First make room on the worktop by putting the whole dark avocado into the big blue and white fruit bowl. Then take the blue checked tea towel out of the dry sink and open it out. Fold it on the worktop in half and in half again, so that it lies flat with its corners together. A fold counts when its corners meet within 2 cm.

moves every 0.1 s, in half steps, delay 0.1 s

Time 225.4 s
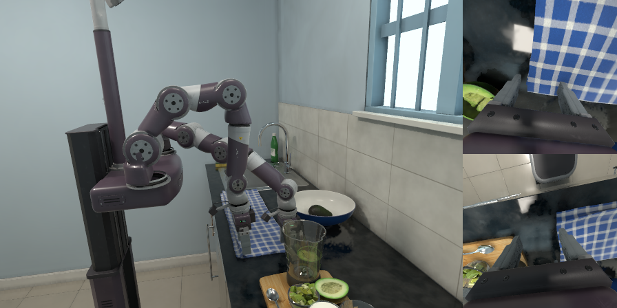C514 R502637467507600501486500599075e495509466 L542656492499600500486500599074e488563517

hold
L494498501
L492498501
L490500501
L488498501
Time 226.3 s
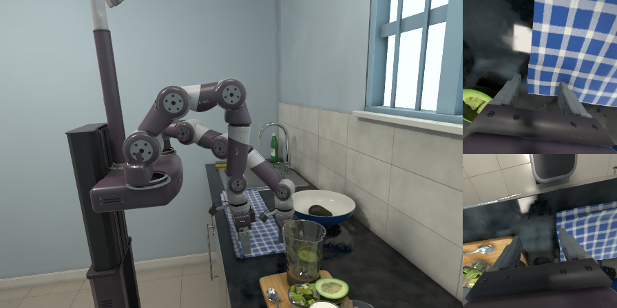C514 R501637467507600501486500599075e495509466 L540656492500600500486500599074e488559516

L492498499
L494498500
hold
hold
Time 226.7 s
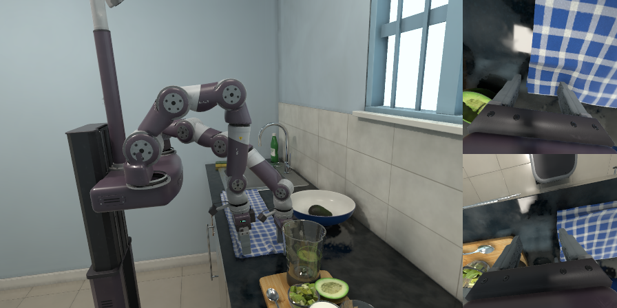C514 R501637467507600501486500599075e495509466 L539656491499600500486500599074e488557516

hold
L496502502502498500500
L496504502506498500500
L496504502506500500500
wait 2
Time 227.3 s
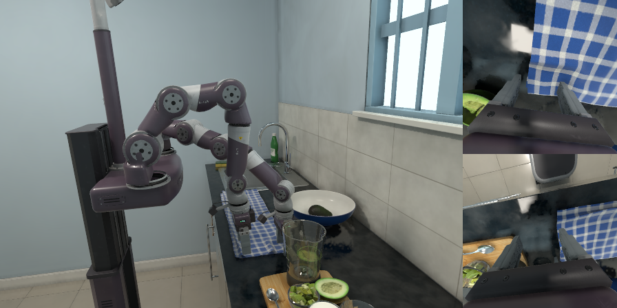C514 R501636467507600501486500599075e495509466 L539656491499600503486497599074e488559515

L496502502500500500495
L496502504
L495502508500500500494
L495502510
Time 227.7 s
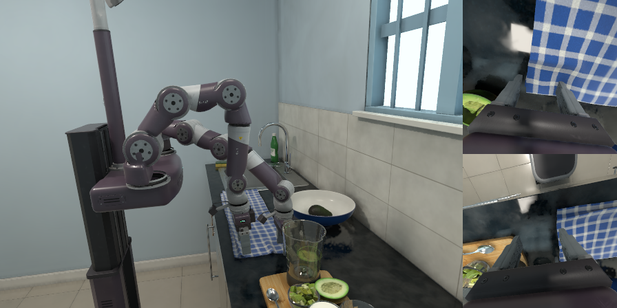C514 R501637467507600501486500599075e495509466 L539656491500600503486497599069e488559515

L497502510502500500493
L497502512
L497502512500500500494
L495504512
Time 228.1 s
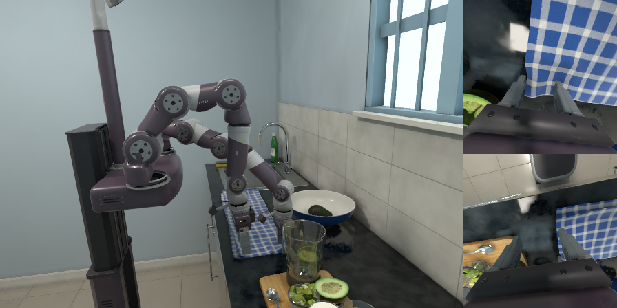C514 R501637467507600501486500599075e495509466 L539656493499600504486496599056e488558515

L495502512502500500494
L495502512
L495504510500500500494
L495504512502500500500
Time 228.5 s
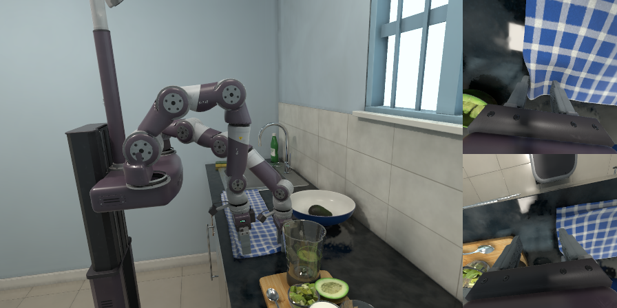C514 R501637467507600501486500599075e495509466 L538656494499600505486495599044e488557516

L495502512502500502495
L495504512
L497504510502500500500
L495504510
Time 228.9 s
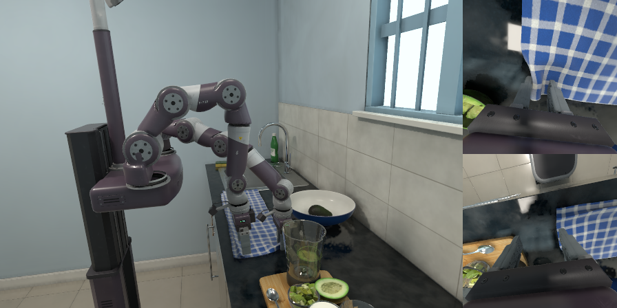C514 R501637467507600501486500599075e495509466 L538656496499600505486495599033e488557516

hold
hold
L495504510500500500493
L497504514
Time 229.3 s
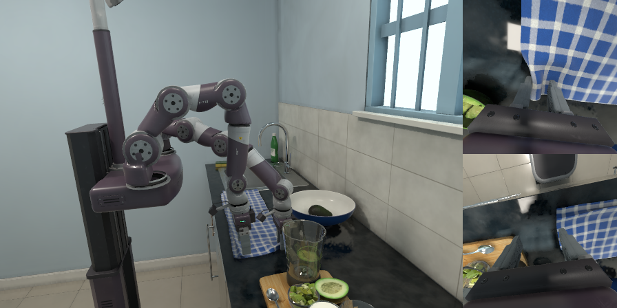C514 R501637467507600501486500599075e495509466 L538656496499600506486494599033e489557516

L497502516500500500492
L497502514
L497502512500500500495
L495502510
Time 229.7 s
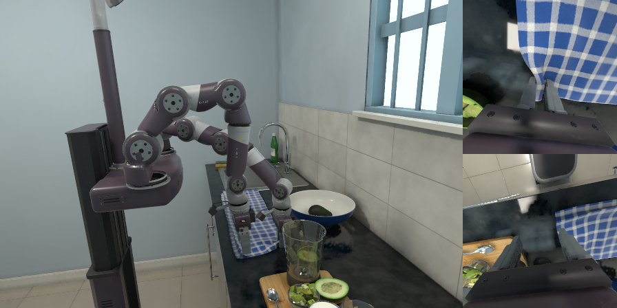C514 R501637467507600501486500599075e495509466 L538656498499600505486495599019e489555517

L495502510500500500494
L495502512
L495502510500500500495
L495502510500500502495
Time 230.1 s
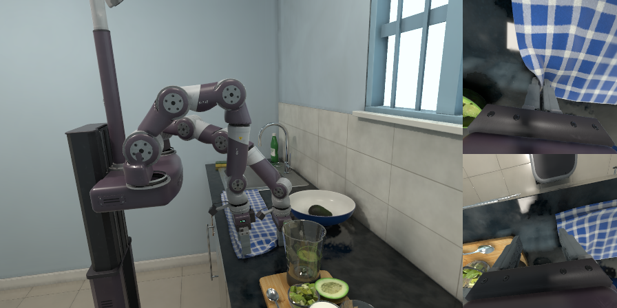C514 R501637467507600501486500599075e495509466 L538656500499600505486495599009e489554518

hold
hold
hold
hold
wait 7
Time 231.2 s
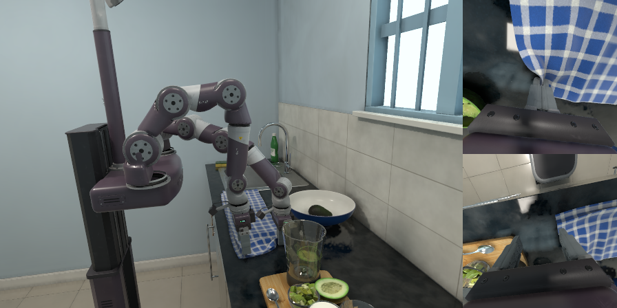C514 R501637467507600501486500599075e495509466 L538656500499600505486495599004e490554518

L496500504496500500500
R498498504 L496496506490500499500
R499500508 L498492506484500499490
R499502510 L498488504478500496500
R499502514 L498488504472500496500
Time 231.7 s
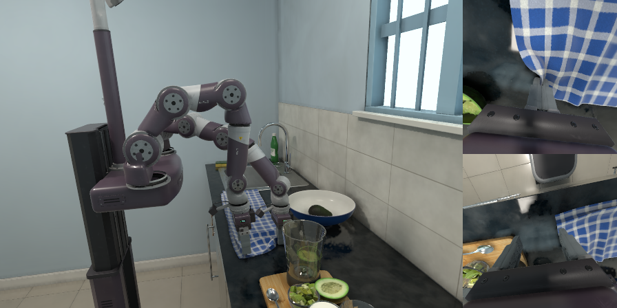C514 R502637467507600501486500599075e495510467 L538655501500600498486501599004e491550521

R501504518 L498490504468500497500
R504508522 L498492504466500495500
R504510526 L498494504466500495500
R504512528502500502500 L500494502466500495500
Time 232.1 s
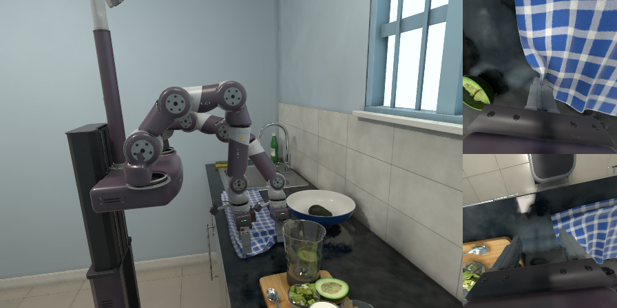C514 R502638471507600501486500599075e496511470 L537654501503597476486524596004e492545528

R505516531 L500494498468500495500
R509520537 L500494498480500496500
R507522539
R507520537 L498496500
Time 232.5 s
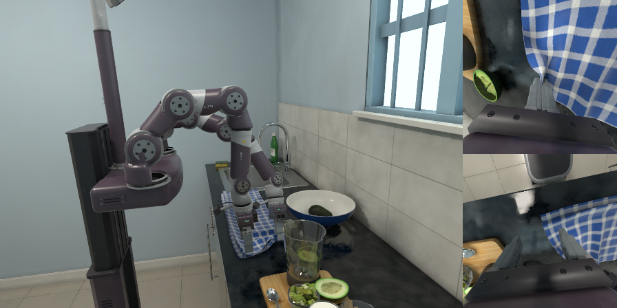C514 R504642478506600502486499599075e496515476 L538653501506590457487543589004e492546535

R507518535502500500500
R504514526 L498498500
R502508518
R501502510500500500500
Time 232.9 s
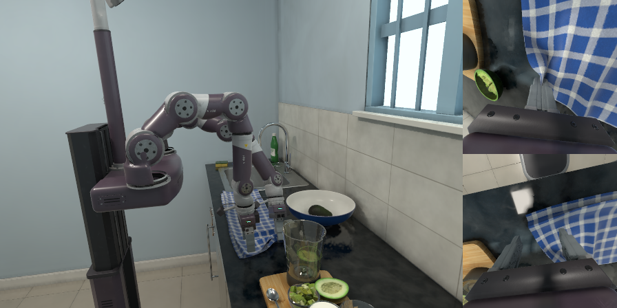C514 R506647486505600502486499599075e496520482 L538653501506590457487544589004e492546535

R500500504
hold
hold
hold
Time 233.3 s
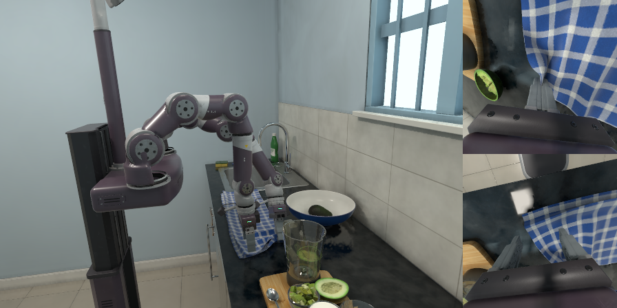C514 R506647487505600502486499599075e496520483 L538653501506590457487544589004e492546535

hold
R498498502
hold
R498498502
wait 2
R500502500500496500500
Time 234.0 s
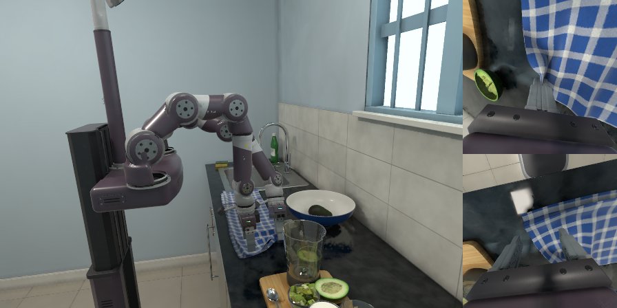C514 R506647487505600502486499599075e496520483 L538653501506590457487544589004e492546535

R500506502500490500500
R500510502502484500500 L498498498
R502512502502480502500
R502512502500480502500
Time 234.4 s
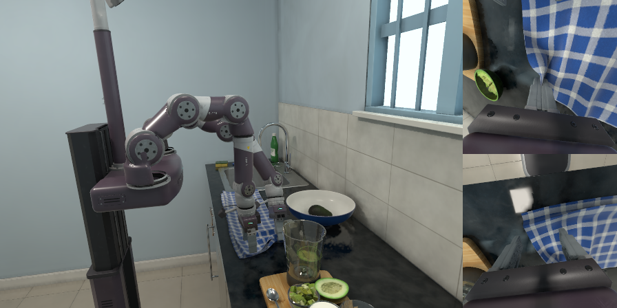C514 R507649487504600503477498597075e497522483 L538653501506590457487543589004e492546535

R500512500500480500500
R500510500502484500500 L496498502
R500506500502488500500
R498502500
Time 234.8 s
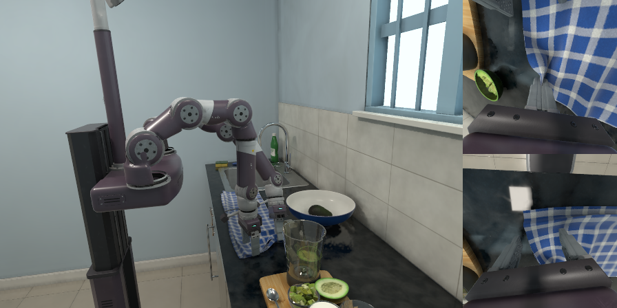C514 R508652488503600505464497593075e499525483 L538653501506590457487543589004e492546535

hold
L498498500
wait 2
R498502500
R498506500
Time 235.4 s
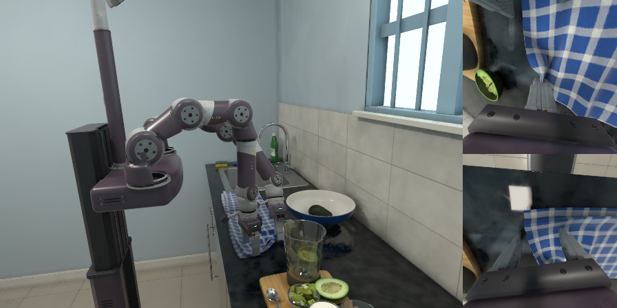C514 R508652488503600505463497593075e500525483 L538653501506590457487544589004e492546535

R496508502
R496508502
R498506500
R498506498
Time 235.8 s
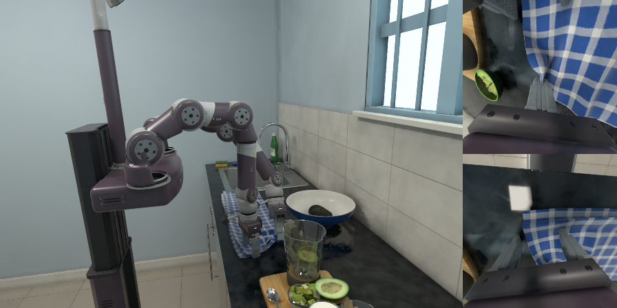C514 R508654488503600505463497593075e500527483 L538653501506590457487543589004e492546535

R496508500
R496508500
R496508500
R498498500
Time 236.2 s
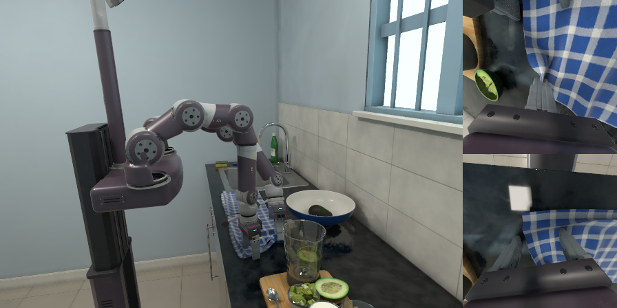C514 R508656488503600505463497593075e500529483 L538653501506590457487544589004e492546535

hold
hold
hold
hold
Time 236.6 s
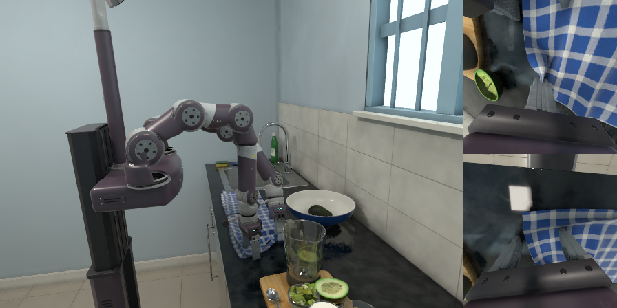C514 R508656488503600505463497593075e500529483 L538653501506590457487543589004e492546535

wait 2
R496500500
R498502500
R498504500
R498504500500500500495
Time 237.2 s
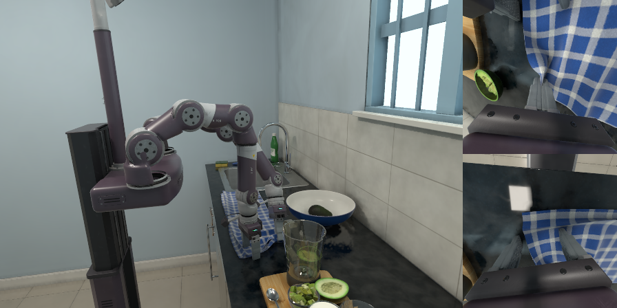C514 R508656488503600504463497593075e500529483 L538653501506590457487544589004e492546535

R496502502
R494502505502498498493
R493502507
R493502507502500500493
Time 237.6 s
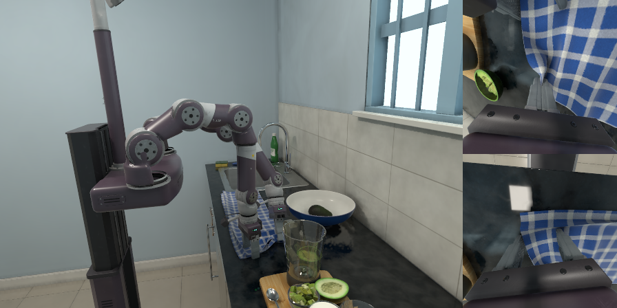C514 R508656488503600504462497593064e500529483 L538653501506590457487543589004e492546535

R493502509
R491502509502500500492
R491502509
R493502507502500500493
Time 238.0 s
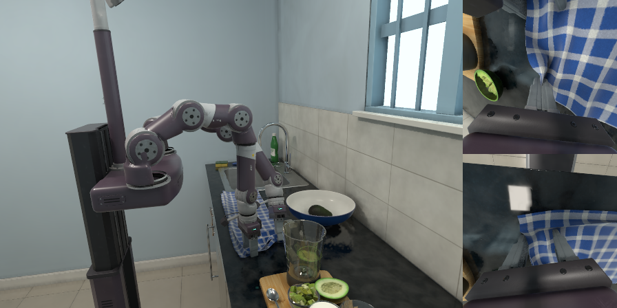C514 R507656490503600505462497593051e500529485 L538653501506590457487543589004e492546535

R493502507504500500500
R491502507504500500494
R491502507
R491504507502500500493
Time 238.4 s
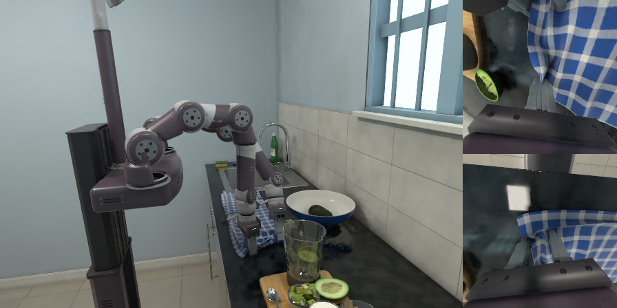C514 R507656491503600506462495592040e500529485 L538653501506590457487543589004e492546535

R491502509
R491502509502500500493
R493502507
R493502507500500500493
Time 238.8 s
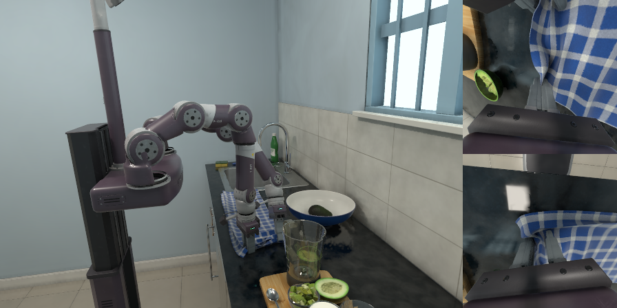C514 R506656492503600507462495592027e500529487 L538653501506590457487543589004e492546535

R493502507
R494502505500500500495
R494502505
R496502506502502498493
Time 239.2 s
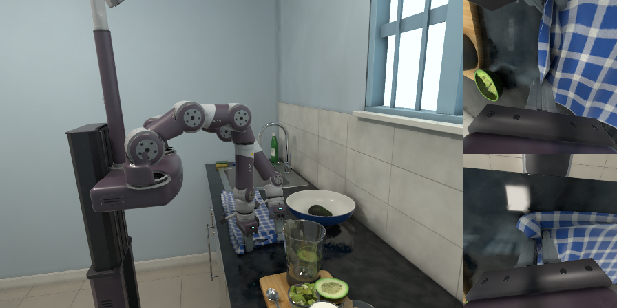C514 R505656494502600506462495592016e499529488 L538653501506590457487544589004e492546535

R495502508
R495502508500500500495
R495502508500500500495
R496502506500500500500
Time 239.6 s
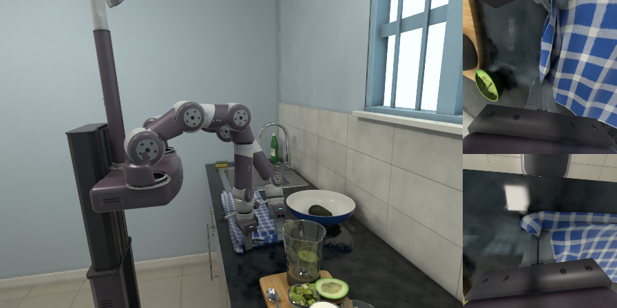C514 R505656495503600507462494593006e499529489 L538653501506590457487543589004e492546535

R496502504
hold
hold
R496502500500500500490
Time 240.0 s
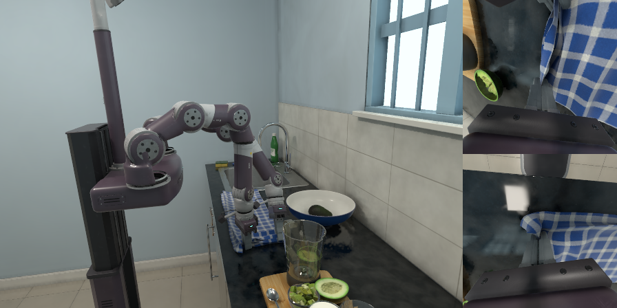C514 R504656496503600507462494593006e498529490 L538653501506590457487544589004e492546535

hold
hold
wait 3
R496496500498504498500 L500496500
R494488500496510498500 L500492502
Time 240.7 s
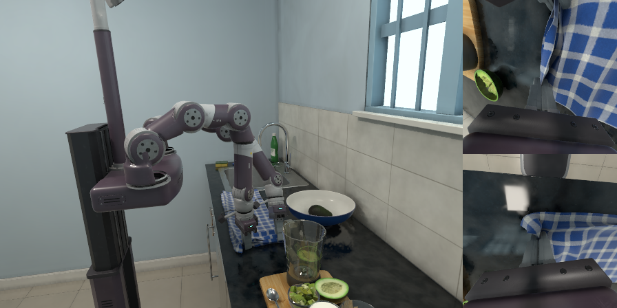C514 R504656496503600507462494593006e498529490 L538653501506590457487544589004e492546535

R494478500494516498500 L500488502
R494468500494520500500 L502482502
R492458499496518504500 L502470502
R492450499496516506500 L500458500
